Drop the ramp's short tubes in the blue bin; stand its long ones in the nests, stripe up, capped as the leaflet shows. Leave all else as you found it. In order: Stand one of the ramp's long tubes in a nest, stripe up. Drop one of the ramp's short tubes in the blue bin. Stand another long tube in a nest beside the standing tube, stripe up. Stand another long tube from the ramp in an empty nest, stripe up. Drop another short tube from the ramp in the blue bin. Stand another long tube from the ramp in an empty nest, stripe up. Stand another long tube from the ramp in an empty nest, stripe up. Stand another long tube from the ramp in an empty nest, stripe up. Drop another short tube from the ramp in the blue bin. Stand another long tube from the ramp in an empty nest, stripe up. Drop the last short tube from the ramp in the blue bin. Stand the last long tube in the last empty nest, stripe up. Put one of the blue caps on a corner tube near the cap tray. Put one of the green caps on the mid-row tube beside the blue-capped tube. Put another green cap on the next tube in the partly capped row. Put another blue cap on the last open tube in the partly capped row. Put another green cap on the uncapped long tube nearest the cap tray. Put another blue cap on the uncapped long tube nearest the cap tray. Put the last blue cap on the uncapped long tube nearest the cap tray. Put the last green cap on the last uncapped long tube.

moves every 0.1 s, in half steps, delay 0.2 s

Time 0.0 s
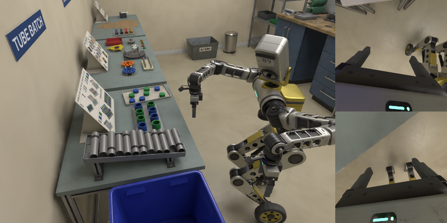C534 R532706552500600500512500599110e571661612 L592706414500600500512500599110e662652430

hold
R500498500 L500498500
R500490500e500490500 L500490500e500490500
R500480500e500480500 L500480500e500480500
R500472500e500470500 L500472500e500470500
R500464500e500464500 L500464500e500464500
R500456500e500458500 L500456500e500460500
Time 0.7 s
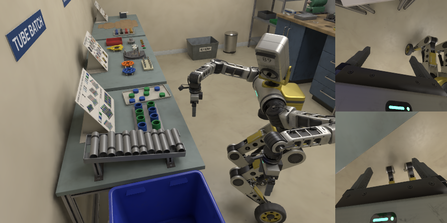C534 R532703552500600500512500599110e571657612 L592702414500600500512500599110e662648430

R500450500e501456499 L500450500e500458500
R500452500e501456499 L500452500e500458500
R500458500e500460500 L500458500e500458500
R500462500e500460500 L500460500e500458500
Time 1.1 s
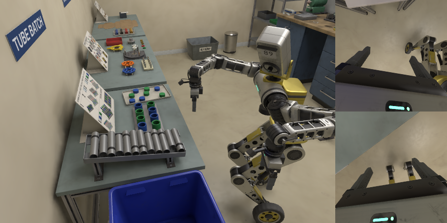C534 R532693552500600500512500599110e571647612 L592692414500600500512500599110e662638430

R500460500e500460500 L500460500e500460500
R500458500e500460500 L500460500e500460500
R500462500e500460500 L500462500e500460500
R500462500e500460500 L500460500e500460500
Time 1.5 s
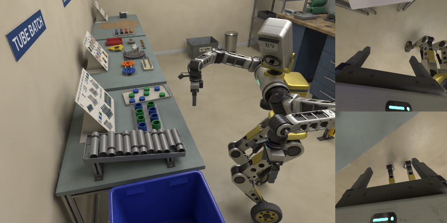C534 R532684552500600500512500599110e571638612 L592683414500600500512500599110e662629430

R500460500e500460500 L500462500e500460500
R500458500e500460500 L500460500e500460500
R500462500e500460500 L500460500e500460500
R500460500e500460500 L500460500e500460500
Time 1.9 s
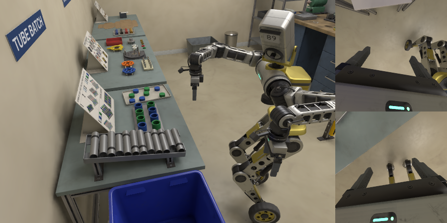C534 R532675552500600500512500599110e571629612 L592674414500600500512500599110e662620430

R500462500e500462500 L500462500e500460500
R500462500e500462500 L500462500e500460500
R500460500e500460500 L500460500e500460500
R500460500e500460500 L500460500e500460500
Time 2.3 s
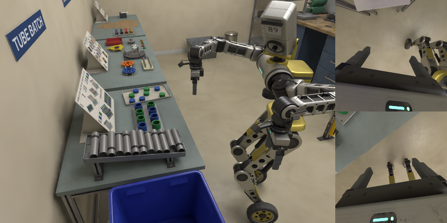C534 R532665552500600500512500599110e571621612 L592664414500600500512500599110e662611430

R500462500e500460500 L500462500e500462500
R500462500e500462500 L500462500e500462500
R500462500e500462500 L500462500e500462500
R500462500e500462500 L500462500e500462500
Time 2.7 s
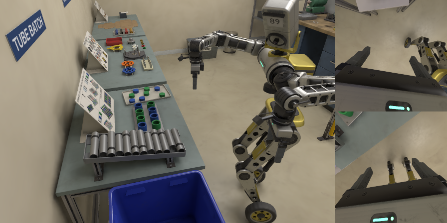C534 R532657552500600500512500599110e571612612 L592656414500600500512500599110e662603430

R500462500e500462500 L500462500e500462500
R500464500e500462500 L500464500e500462500
R500470500e499466501 L500470500e500464500
R500478500e499472501 L500478500e501468499
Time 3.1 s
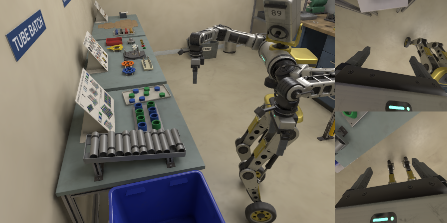C534 R532648552500600500512500599110e571603612 L592648414500600500512500599110e662594430

R500488500 L500488500e499482499
hold
hold
hold
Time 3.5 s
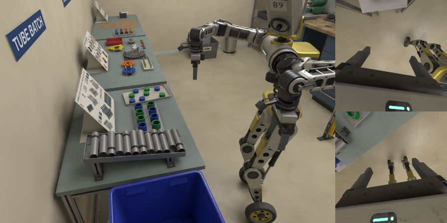C534 R532645552500600500512500599110e571600612 L592644414500600500512500599110e662590430

hold
hold
L497500500
L492500503
L476498508
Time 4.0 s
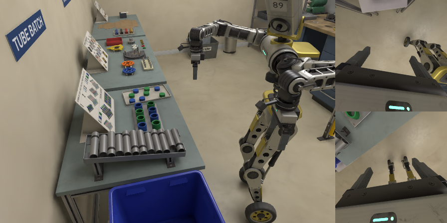C534 R532645552500600500512500599110e571599612 L592644414500600500512500599110e662590430

L458498515500500503500e470494488
L440502525502500504500e454492484
L427506538504500504500e440498479
L415512551507500504500e427506475
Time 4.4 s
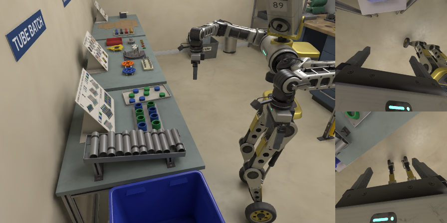C534 R532645552500600500512500599110e571599612 L585644416499600500512500599110e655589428

L407520566511498505500e422514475
L404528580517496505500e415524476
L407536594524492504500e415536479
L415542607530488504500e416548484
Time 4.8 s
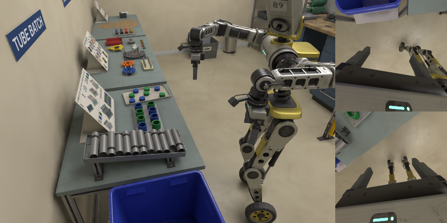C534 R532645552500600500512500599110e571599612 L563648431495599509511492599110e637592422

L423544615537484502500e423562488
L435544615542478499500e433578492
L446544612545474493500e446588498
L457538603549470489500e456586505
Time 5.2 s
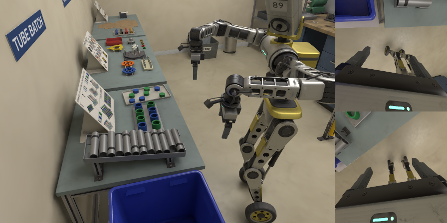C534 R532644552500600500512500599110e571599612 L547657453493595531501469595110e620606419

Re499504499 L467532590549466486500e475588506
L475528573548462482500e490590510
L479526554548460479500e503588514
L481522537543464481500e513580515
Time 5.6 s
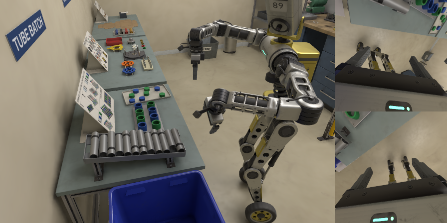C534 R532644552500600500512500599110e571600612 L539665474490579560476439576110e613626420

L489520523538466481500e519568515
L493518513532470481500e522556515
L493514504524474484500e520544514
L494510500517480488500e517532511
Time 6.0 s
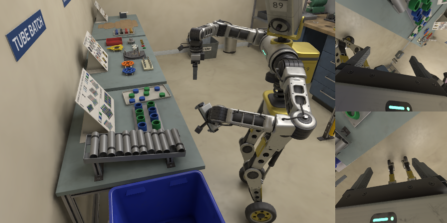C534 R532644552500600500512500599110e571600612 L535670481480557580445426539110e617642424

L499508499513488493500e513520507
Le504510504
hold
L500500500500500500500
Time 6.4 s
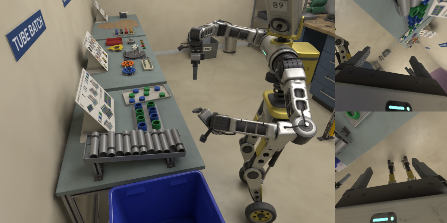C534 R532645552500600500512500599110e571600612 L535672481475550583437427526110e620647426

L500500500
hold
B504500496
B514500484
B529499468
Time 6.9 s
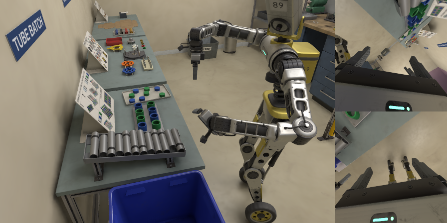C534 R532644553500600500513500599110e570600613 L533672482476550583438426526110e619647426

L494502503 B542498453
R494504506 L493502504 B552497443
B556497438
L500500503 B556497437
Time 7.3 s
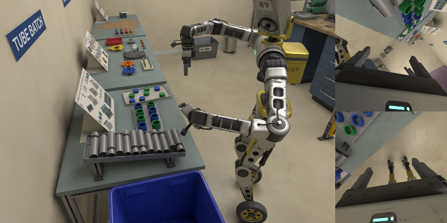C534 R515645575500600500528500596110e563600626 L505672505489550586442427536110e586647434

B552497442
B543498451
B531499465
L504498496 B516499481
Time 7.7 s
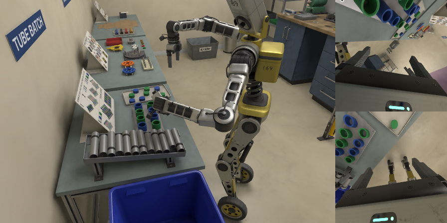C534 R500645602500600500544500590110e556600645 L479672535504550586449427545110e544647452

R503496494 L503498494 B504500498
L503498494 B499500513
B499500526
R499502499 B501500538
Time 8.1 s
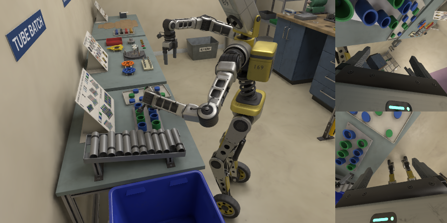C534 R498644603500600500544500590110e554600647 L477672535504550586449427545110e539647455

R499502499 L500500500 B502500549
B503500559
L501500499 B503500566
L500500497 B503500570
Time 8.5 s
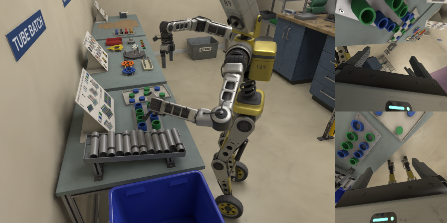C534 R492645586500600500531500595110e541600639 L482672517491550586443427537110e555647447

B502500572
B502501572
B502501570
R499500499 B503500565
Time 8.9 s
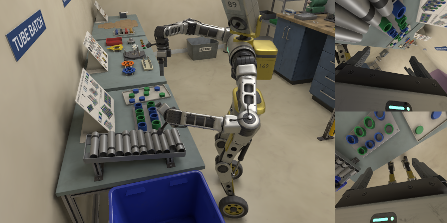C534 R488645558500600500506500600110e524600623 L495672487470550581436426522110e580647438

B502500558
L500500503 B502500548
B501500537
R500500503 L499500501 B501500525
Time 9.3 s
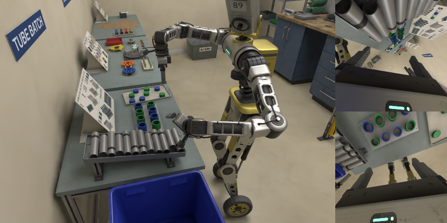C534 R489645538500600500489500599110e513600607 L508672470457550575433426511110e601647436

B500500512
L497500503
hold
hold
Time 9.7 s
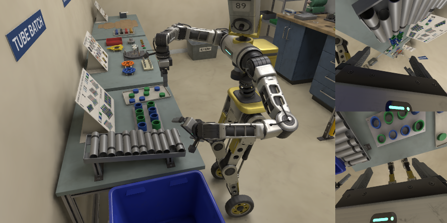C534 R490645535500600500486500599110e511600603 L510672467455550574433427509110e607647436

hold
R496502521500500503497 L501508501497492503500
R491506547500500506492 L503520506495480509478
R489508570497498509500 L506540514489464514500e567546539
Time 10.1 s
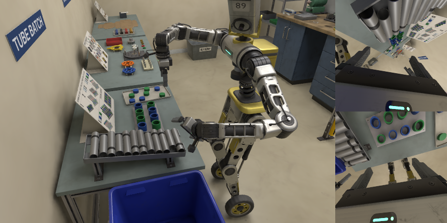C534 R489645536499600500486500599107e511600605 L510673467452550572433426508110e608647436

R486510584497498511492 L510560515483452520460e589564563
R483512602497498511500 L516570515481446523467
R480514614499498513493 L519568515484446523494e586532566
R479514618497498514500 L514548514488460519500e559528559
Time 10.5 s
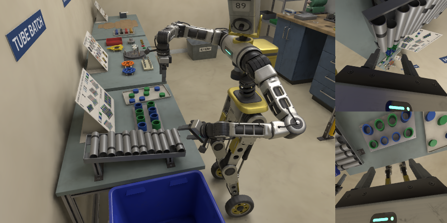C534 R486647555491600498485501599094e511602625 L512685470425549546444418496055e626658448

R479514618497498514492 L507528510490474513500e534530552
R479514621499498516500 L503516506e515520531
R479514621499498516493
R479514618497498514500
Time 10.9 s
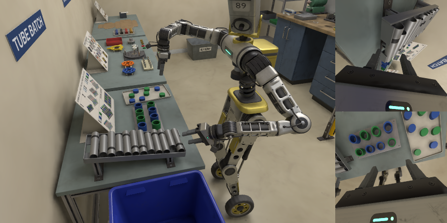C534 R481651585478597496483501598072e519605650 L515692473413542525454412490053e635663458

R479514618497498514493e574518587
R479512621497498514500e581516580
R480512616497498514494e579514565
R483512605499498513500
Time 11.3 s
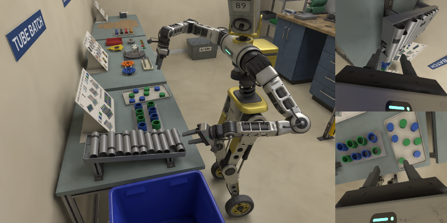C534 R476653608468595493481501598065e536610670 L515692473413543525454412490053e634663458

R484508589500498511497
R487508571500498508500
R490506554499500507500
R494504530
